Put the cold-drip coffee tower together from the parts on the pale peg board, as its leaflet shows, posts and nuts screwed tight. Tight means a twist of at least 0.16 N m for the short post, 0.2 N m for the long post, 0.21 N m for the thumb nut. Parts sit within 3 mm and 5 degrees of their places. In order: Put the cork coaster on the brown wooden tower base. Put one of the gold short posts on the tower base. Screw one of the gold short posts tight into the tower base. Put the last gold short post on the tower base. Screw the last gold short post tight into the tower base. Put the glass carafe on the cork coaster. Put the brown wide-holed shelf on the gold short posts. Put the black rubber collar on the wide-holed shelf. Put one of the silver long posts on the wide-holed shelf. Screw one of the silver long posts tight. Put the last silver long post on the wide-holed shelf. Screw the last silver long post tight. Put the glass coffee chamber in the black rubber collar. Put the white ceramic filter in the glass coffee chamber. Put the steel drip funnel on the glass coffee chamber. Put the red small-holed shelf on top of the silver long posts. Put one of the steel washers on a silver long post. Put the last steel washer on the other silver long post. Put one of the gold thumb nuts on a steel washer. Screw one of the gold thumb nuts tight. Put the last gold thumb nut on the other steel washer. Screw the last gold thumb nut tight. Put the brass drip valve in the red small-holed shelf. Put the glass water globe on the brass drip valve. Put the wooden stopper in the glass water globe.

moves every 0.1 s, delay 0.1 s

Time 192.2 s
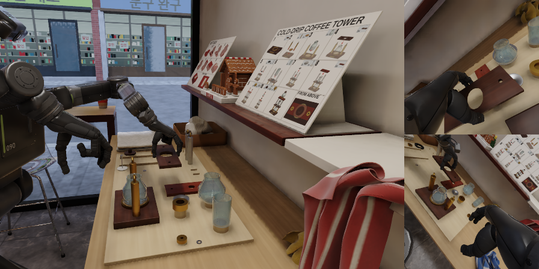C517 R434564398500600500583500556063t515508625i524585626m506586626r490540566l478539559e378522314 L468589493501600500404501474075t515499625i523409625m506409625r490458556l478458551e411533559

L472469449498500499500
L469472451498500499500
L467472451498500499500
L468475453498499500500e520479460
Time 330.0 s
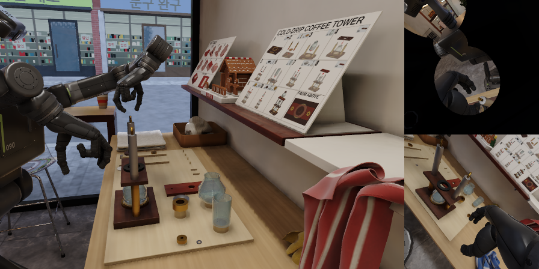C517 R434564398501600500583499556063t515508625i524585626m506586626r490540566l478539559e377521315 L442544478499600500587501549030t515476624i524430625m506431625r490460566l479461560e422523542

L499499500
hold
R501499501t500496500i500504500m500503500 L499497501
R511502505t500491500i500509500m500509500 L497487504500495500500
R524505510499501500500 L496479507500488499500e490487509
R538510515 L496486514500474499500e478493527
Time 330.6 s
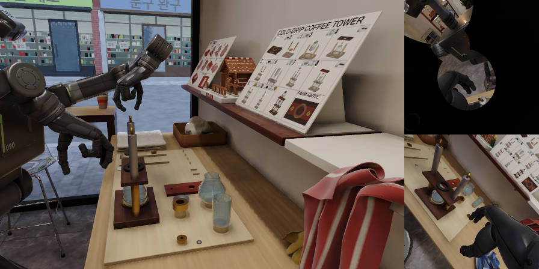C517 R438565399501600500583500555075t515502625i524592626m506592626r490540566l478539559e382519317 L442540478499600500585501553030t515476624i524430625m506431625r490460566l479461560e420520544

R547514519500502500500 L494498521500461500500e468503542
R552515523 L494506525499454500500e459506548
R553514524500501499500 L494508525499453500500
R553514522500502499500 L494510524499453500500
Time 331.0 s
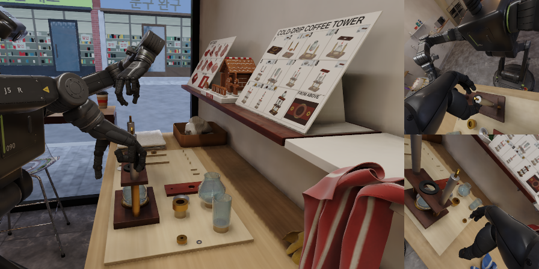C517 R459570407499600500584501554081t515499625i524594626m506595626r490540566l478539559e400516329 L440540487500600500542500591030t515476624i524430625m506431625r490460566l479461560e404522562

R555512521 L494510523500453500500
R556513520501502499500e537507536 L493509522500454500500
R556514521e535508539 L493509522500454500500
R556515521500502498500 L493508523500453499500
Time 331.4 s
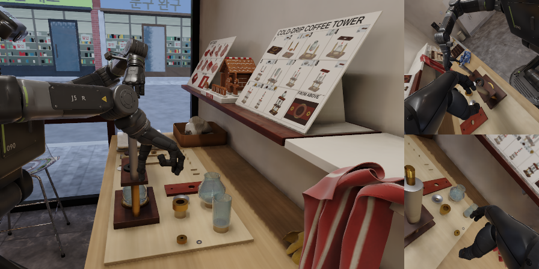C517 R482577417499600500586501552081t515499625i524594626m506595626r490540566l478539559e416518344 L438545497500600500475500597030t515476624i524430625m506431625r490460566l479461560e385527575

R556515521500502498500 L494508522500455500500
R556515521500502499500 L495506518500462500500
R554515521500502499500 L496505513500472500500
R548518518e521525551 L497502506500485500500
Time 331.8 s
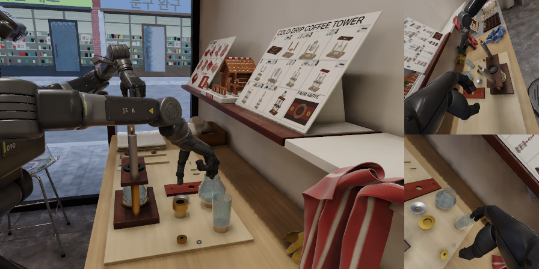C517 R506584426499600499587501550081t515499625i524594626m506595626r490540566l478539559e429528365 L436548506501600500424501565030t515476624i524430625m506431625r490460566l479461560e375531579

R538519513 L498499501500495500500
R522519507501501498500
R508519502
R502512498500501499500
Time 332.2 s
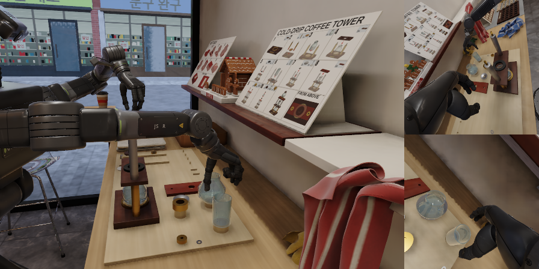C517 R520593432500600500587500549081t515499625i524594626m506595626r490540566l478539559e433537377 L436549507501600500419501558030t515476624i524430625m506431625r490460566l479461560e374531579

R500505498
hold
hold
hold
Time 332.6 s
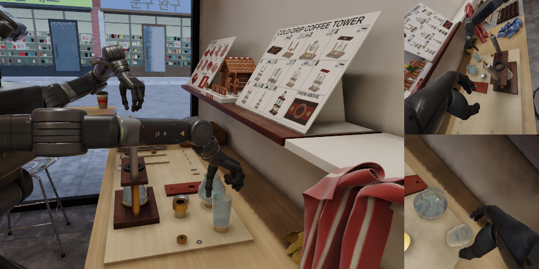C517 R520595431500600500588500548081t515499625i524594626m506595626r490540566l478539559e433538378 L436549507501600500419501558030t515476624i524430625m506431625r490460566l479461560e374531579

hold
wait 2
L499499498
L499499497
hold
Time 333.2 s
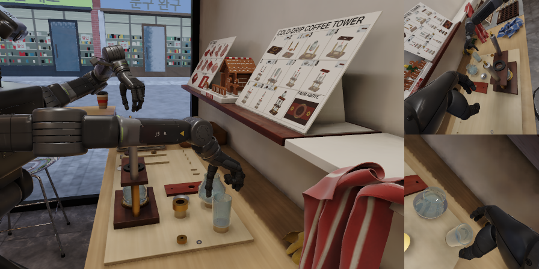C517 R520595431500600500588500548081t515499625i524594626m506595626r490540566l478539559e433538378 L436549507501600500419501558030t515476624i524430625m506431625r490460566l479461560e374531579

hold
hold
R499508499
R499517498
R499521498
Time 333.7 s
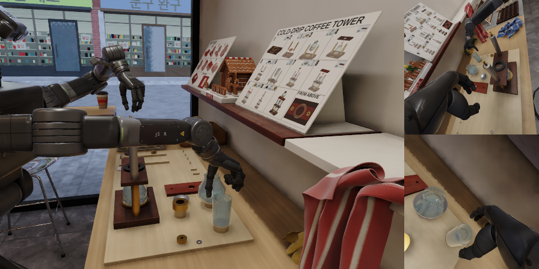C517 R520598431500600499588500548081t515499625i524594626m506595626r490540566l478539559e434540378 L436549507501600500419501558030t515476624i524430625m506431625r490460566l479461560e374531579

R500518498
R499511499
hold
hold
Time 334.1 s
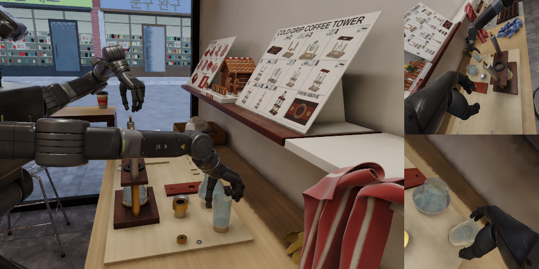C517 R520604431500600500588500548081t515499625i524594626m506595626r490540566l478539559e434543378 L436549507500600500419501558030t515476624i524430625m506431625r490460566l479461560e374531579

Rt500501500i500498500m500498500
Rt500504500i500496500m500496500
Rm500496500
Rt500503500i500496500m500496500
Rt500503500i500496500m500495500
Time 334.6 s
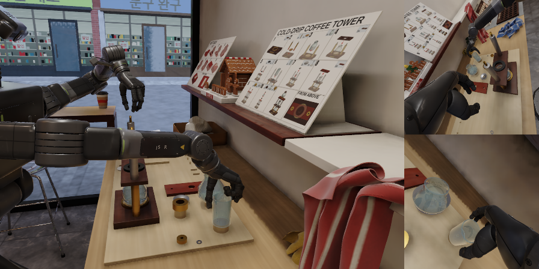C517 R520604431500600500588500548073t515503625i524591626m506591626r490540566l478539559e434543378 L436549507501600500419501558030t515476624i524430625m506431625r490460566l479461560e374531579

Rt500503500i500496500m500495500
Rt500503500i500496500m500495500
Rt500503500i500496500m500495500
Rt500503500i500496500m500495500
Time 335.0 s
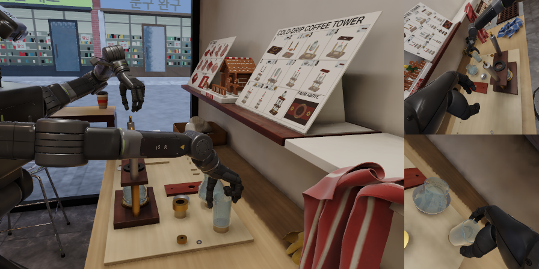C517 R520604431500600500588500548064t515506625i524585626m506585626r490540566l478539559e434543378 L436549507501600500419501558030t515476624i524430625m506431625r490460566l479461560e374531579

Rt500503500i500495500m500495500
Rt500503500i500495500m500494500
Rt500503500i500495500m500494500
Rt500504500i500495500m500494500
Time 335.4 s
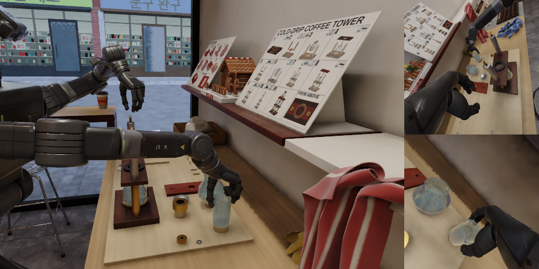C517 R521604431500600500588500548055t515509625i524580626m506578626r490540566l478539559e434543378 L436549507501600500419501558030t515476624i524430625m506431625r490460566l479461560e374531579

Rt500499500i500498500m500499500
Rt500506500i499498500m500497499
Rt501513499i499495499m500494498r500500497l501500498
Rt501519498i499492499m500491497
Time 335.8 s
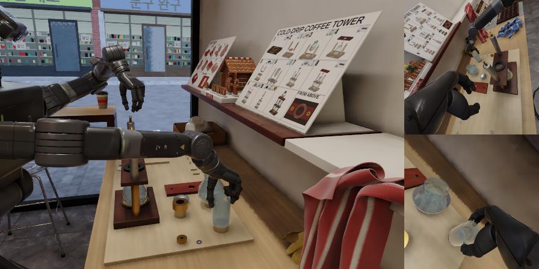C517 R521604431500600500588500548052t515510625i524578626m506576626r490540565l479539559e434543378 L436549507501600500419501558030t515476624i524430625m506431625r490460566l479461560e374531579

Rr500500497l501501497
Rt501519498i499490499m500489498r500500497
Rr500500497l500500498
Rr500500497l500500498
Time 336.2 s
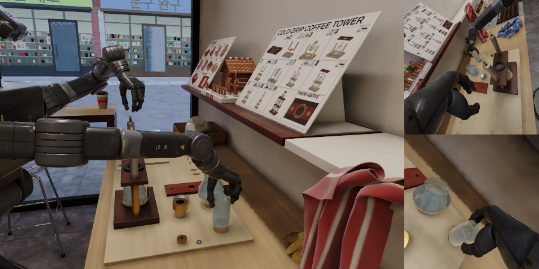C517 R521604431500600500588500548050t515511625i524577626m506575626r490540561l479540555e434543378 L436549507501600500419501558030t515476624i524430625m506431625r490460566l479461560e374531579

R499497499
R499486499m500490497r500501497l500501498
R499474500e500485501
R497463501e499478500 L498498499
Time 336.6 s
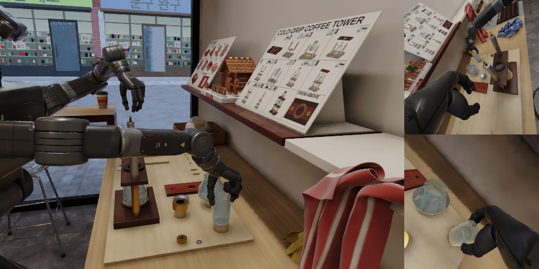C517 R521599431501600500588500548050t515511625i524577626m506575626r490541558l479541553e434540378 L436549507500600500419501558030t515476624i524430625m506431625r490460566l479461560e374531579

R493460505r499501499l500501498e498477499
R484461514500499500500e497476497
R474467524500497500500e495474496
R466472532500497500500t500519497r500501499
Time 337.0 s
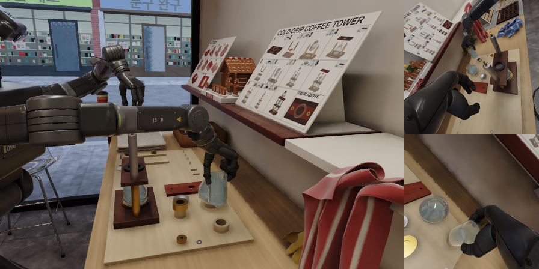C517 R515584437501600500587500550050t515511625i524577626m506575626r490541557l478542551e432529376 L436549507501600500419501558030t515476624i524430625m506431625r490460566l479461560e374531579

R461476535500497500500
R457478536500496500500
R456478533500496501500e492475503
R451477529501496501500e491472501 Le498498500
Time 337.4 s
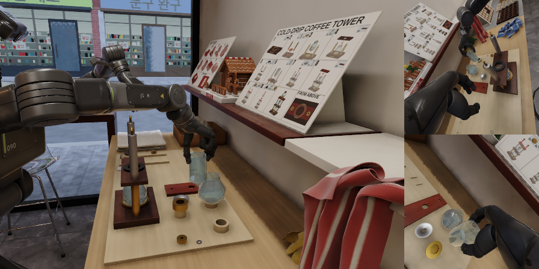C517 R497574453501600499584499554050t514511624i524577626m506575626r490542556l478542551e429518376 L436549507500600500419501558030t515476624i524430625m506431625r490460566l479461560e375532579

R448477522501497501500e488472496
R444476513500497500500e486473489
R442480504500496500500e485475486
R441478499500496501500e482474484
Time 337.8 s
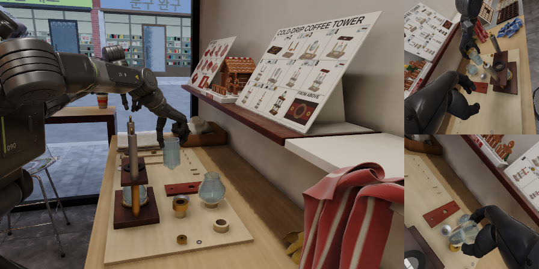C517 R474565459502600500581499558050t514511624i524577626m506575626r490542556l478542551e423506372 L436549507501600500419501558030t515476624i524430625m506431625r490460566l479461560e374531579

R442479496500497501500e482477484
R445481496500497501500e483481485 L499499499
R451486497500497501500e485483490
R470500499500498501500e493493496
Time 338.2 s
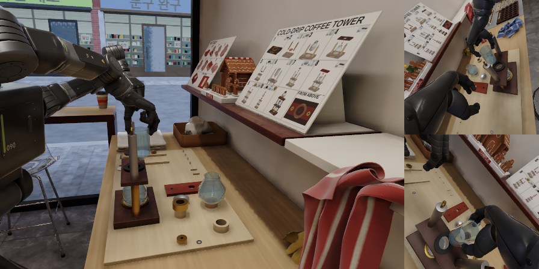C517 R451558458501600500579499562050t514511624i524577626m506575626r490542556l478542551e416497366 L436549507500600500419501558030t515476624i524430625m506431625r490460566l479461560e374531579

R489510500e501501501
R499512500500499501500e504504502
R500505500
R499501499
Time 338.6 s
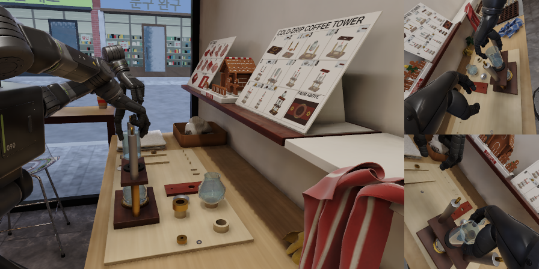C517 R448562459501600500578500563050t514511624i524577626m506575626r490542556l478542551e416497366 L436549507501600500419501558030t515476624i524430625m506431625r490460566l479461560e374531579

Rt502519498r500501499
hold
hold
R501504499499500501500
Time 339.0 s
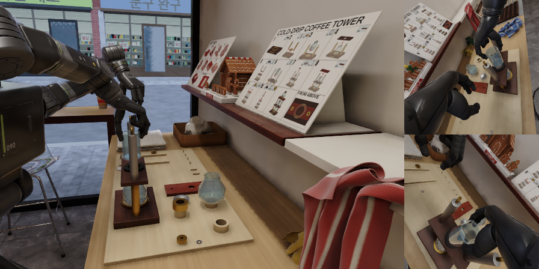C517 R448562459500600500578500563050t515511624i524577626m506575626r490543556l478542551e416498366 L436549507501600500419501558030t515476624i524430625m506431625r490460566l479461560e374531579

R502509499
R502513499
R500513499
R499511499
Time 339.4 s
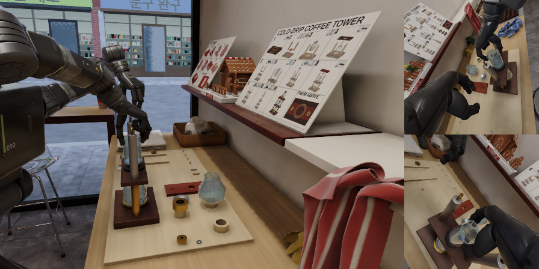C517 R449567459499600499578501563050t515511624i524577626m506575626r490543556l478542551e418500367 L436549507501600500419501558030t515476624i524430625m506431625r490460566l479461560e374531579

R498509499
R498506499
R499503500
R499501499
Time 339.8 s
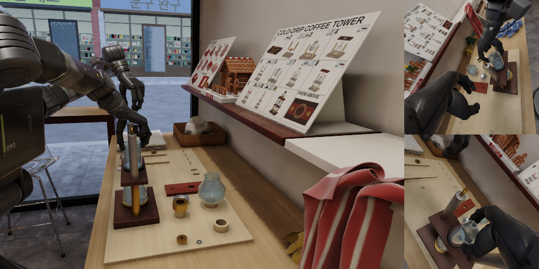C517 R449570459500600499578501563050t514511624i524577626m506575626r490543556l478542551e419501367 L436549507501600500419501558030t515476624i524430625m506431625r490460566l479461560e374531579

R499501499
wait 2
Rt501510500i500495500m500495499
Rt500501500i500500501m500499500
Rt500499500i500501500m500501500
Rt500499500i500502500m500502500
Rt500498500i500502499m500502500
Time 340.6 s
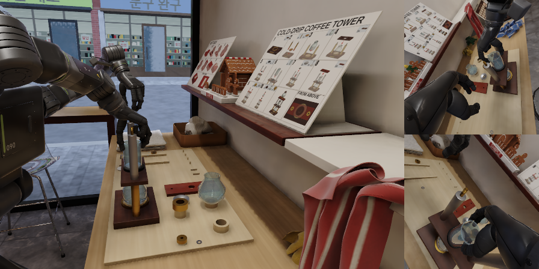C517 R449571459499600499578501563054t514509624i524578626m506576626r490543556l478542551e419501368 L436549507501600500419501558030t515476624i524430625m506431625r490460566l479461560e374531579

Rt500498500i500503500m500503500
Rt501493500i500509500m500511500r500499504l500499503
Rt501493500i500511500m500512500r500499503
Rt501497500i500508499r500498506l501498506
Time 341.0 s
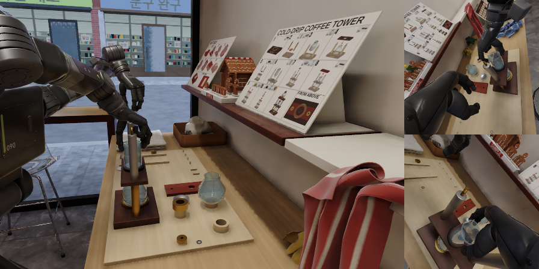C517 R449571459499600499578501563066t515504624i524585626m506584626r490542558l478541552e419501368 L436549507501600500419501558030t515476624i524430625m506431625r490460566l479461560e374531579

Rm500504499r500499504
R499493499l500500503
R498483499t500501500r500500502l500500502
R499476500r500500502l500500502e493490500
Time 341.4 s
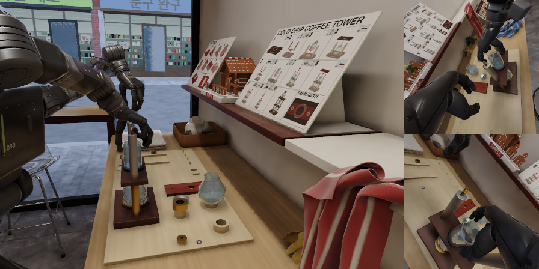C517 R449569459499600499578501563073t515503624i524591625m506590625r490541562l478540557e418500367 L436549507501600500419501558030t515476624i524430625m506431625r490460566l479461560e374531579

R499477500r500500502e493490500
R500483499r500500502e495493501
R500490498
R500496499
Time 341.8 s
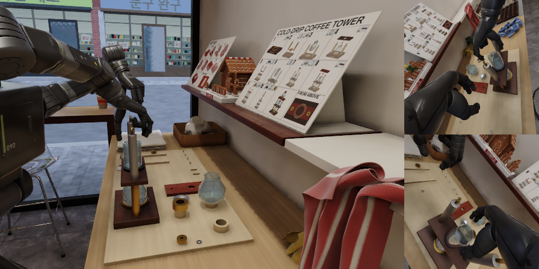C517 R449561459500600499578501563073t515503624i524591625m506591625r490541565l478539559e416497367 L436549507501600500419501558030t515476624i524430625m506431625r490460566l479461560e374531579

hold
hold
R499499499
hold
R497493497 L497504503500502500500
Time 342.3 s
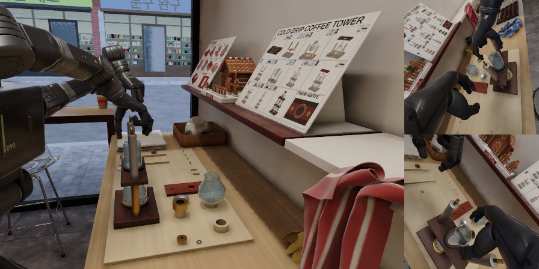C517 R449561459499600499578501563073t515503624i524591625m506591625r490541565l478539559e416497367 L436549507501600500419501558030t515476624i524430625m506431625r490460566l479461560e374531579

R494482494 L493512510499505499500
R483476487500501500500 L486523519498509499500
R468480477500502500500 L480532528498513498500
R458486466500503500500e473489467 L477538533498515498500
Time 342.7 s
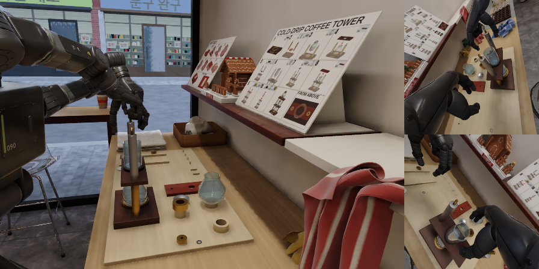C517 R442553454500600499579501562073t515503624i524591625m506591625r490541565l478539559e411494361 L431558515502600497427503568030t515476624i524430625m506431625r490460566l479461560e362540582

R457492456500503500500e469494459 L477541534497516498500
R468495448500503501500e468504452 L478543534497516498500e450530495
R485495442500503501500e468517447 L478543535497516497500e454527491
R500495440500502500500e469526448 L478544535498517497500e461522491
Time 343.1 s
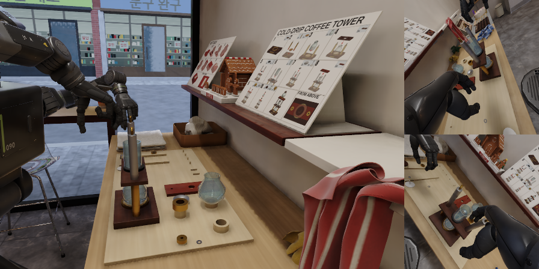C517 R428550433500600500582500558073t515503624i524591625m506591625r490541565l478539559e397496340 L421577530504600491445510583030t515476624i524430625m506431625r490460566l479461560e340553581

R511495444500502500500e473530455 L480543534498517498500e471515491
R515496451500502500500e477527465 L482542531498515498500e479511494
R513499464 L485539525498512499500e487506495
R508500478499501500500 L490533516499508499500e493503497
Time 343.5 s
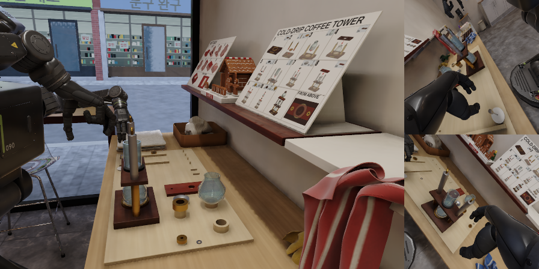C517 R433549413501600501583499556073t515503624i524591625m506591625r490541565l478539559e387507324 L413595542505599487464514592030t515476624i524430625m506431625r490460566l479461560e330559578

R504500490 L496526507500504500500e497501499
L500517501e500502499
L501509499e501500500
hold
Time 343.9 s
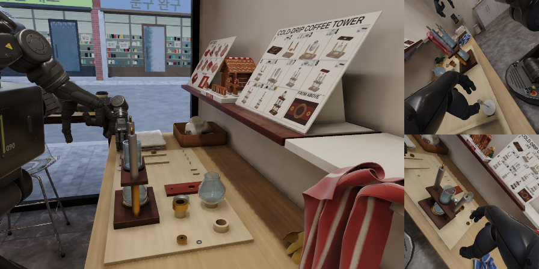C517 R434548411501600500583499556073t515503624i524591625m506591625r490541565l478539559e385508323 L412603544505599486467515593030t515476624i524430625m506431625r490460566l479461560e329559577

hold
hold
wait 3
R502500499 L501500499
L502500499
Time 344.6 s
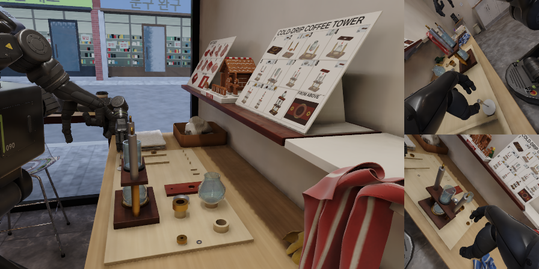C517 R434549411501600499583500556073t515503624i524591625m506591625r490541565l478539559e386508323 L412603544505599486467515593030t515476624i524430625m506431625r490460566l479461560e329559577

R502500499
hold
hold
hold
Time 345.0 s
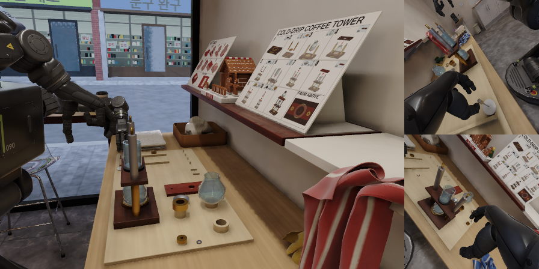C517 R434549411501600500583500556073t515503624i524591625m506591625r490541565l478539559e386508323 L412603544505599486467515593030t515476624i524430625m506431625r490460566l479461560e329559578

L501507499
L502515499
L502517499
L501515499
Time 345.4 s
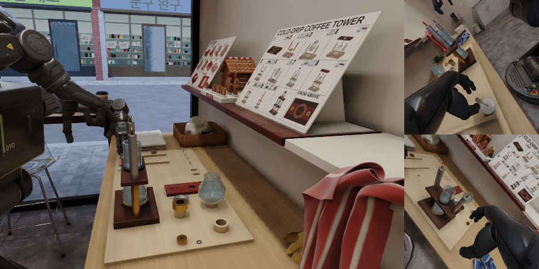C517 R434549411501600500583500556073t515503624i524591625m506591625r490541565l478539559e386508323 L413608544505599486467515593030t515476624i524430625m506431625r490460566l479461560e330558578

L501508499
L501502499
hold
L500499499t500498500i500502500m500502500
Lt500496500i500505500m500504500
Lm500504500
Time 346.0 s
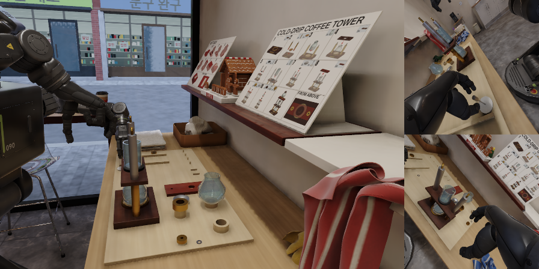C517 R434549411501600500583500556073t515503624i524591625m506591625r490541565l478539559e386508323 L413611544505599486467515593028t515475624i524431625m506432625r490460566l479461560e330558578

Lt500497500i499505500m500504500
Lt500497500i499505500m500504500
Lt500497500i500505500m500504500
Lt500497500i500505500m500504500
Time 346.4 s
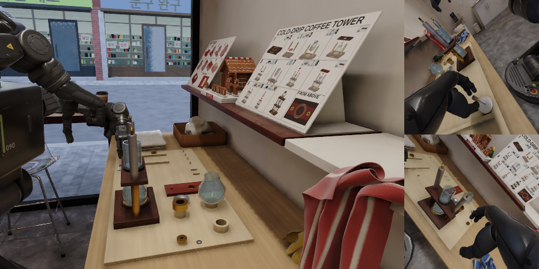C517 R434549411501600500583500556073t515503624i524591625m506591625r490541565l478539559e386508323 L413611544505599486467515593018t515471624i523438625m506437625r490460566l479461560e330558578

Lt500497500i500505500m500504500
Lt499497500i500505500m500504500
Lt499497500i500505500m500504500
Lt500496500i500505500m500504500
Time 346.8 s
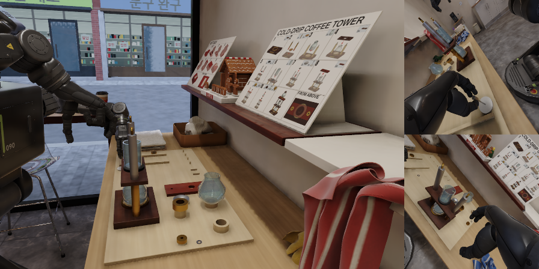C517 R434549411501600500583500556073t515503624i524591625m506591625r490541565l478539559e386508323 L413611544505599486467515593009t515467624i524444626m506442625r490460566l479461560e330558578

Lt500496500i500505500m500504500
Lt500501500i500501499m500505500
Lt500497499i499503499m500501499
Lt501492497i499504498m500502498r500500499l500500499
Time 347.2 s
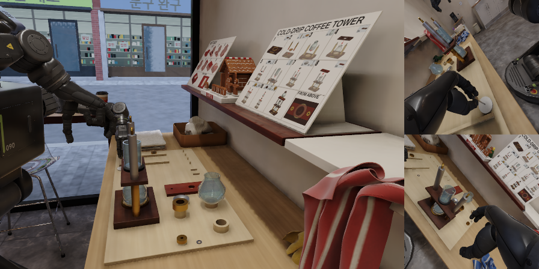C517 R434549411501600500583500556073t515503624i524591625m506591625r490541565l478539559e386508323 L413611544505599486467515593006t515467625i524447626m506446626r490460566l479461560e330558578

Lt501490497r500500497l501500497
hold
L500498499t501492498m499503498r500500497l501500497
L500493499i498505498r500500497
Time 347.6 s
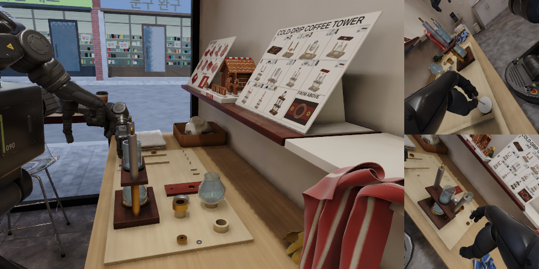C517 R434549411501600500583500556073t515503624i524591625m506591625r490541565l478539559e386508323 L413611544505599486467515593004t515465624i524447625m507445625r491460563l479461557e330558578

L501487500l500500498
L501485500t501492498r500500497l500500498
L500486499l500500498
L500491499r499500497l500499498e499504499
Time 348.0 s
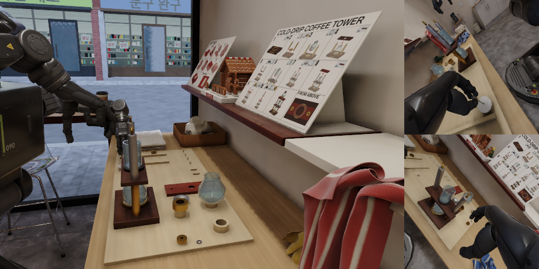C517 R434549411501600500583500556073t515503624i524591625m506591625r490541565l478539559e386508323 L413606544505599486467515593003t515465624i524448625m506445624r491460560l479460554e330558578

Lt502491498m500504499l500499498
Lr500499498
Lt501491497l500499499
L500498497500501500500i499506498r500499499l500499499
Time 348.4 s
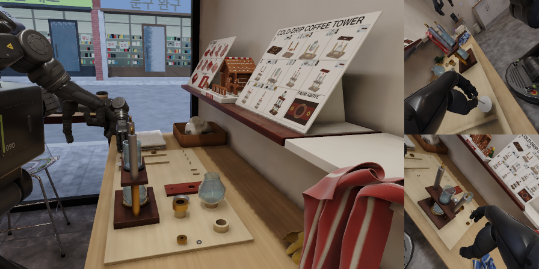C517 R434549411501600500583500556073t515503624i524591625m506591625r490541565l478539559e386508323 L412605544505599486467515593003t515464624i524447625m506445625r490459557l479459552e330559578

L498492488500502500500t501490497r499499499
L495484476500504500500r499499499
L491475464500506500500m500505498r500498499
L488469455500508500500
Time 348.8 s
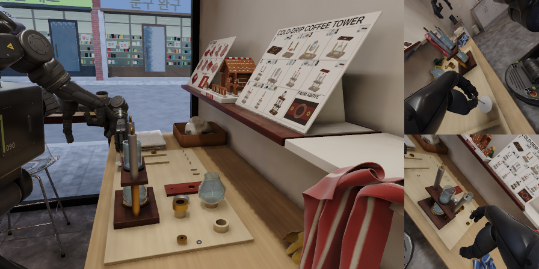C517 R434549411501600499583500556073t515503624i524591625m506591625r490541565l478539559e386508323 L411600538504599486471515595002t515464624i524448625m506445625r490458556l478459551e330558578

L487466449500509500500e512497504
L487466448500510500500e520496506
L488465446500510500500e527491509
L490466445500509500500e537483510
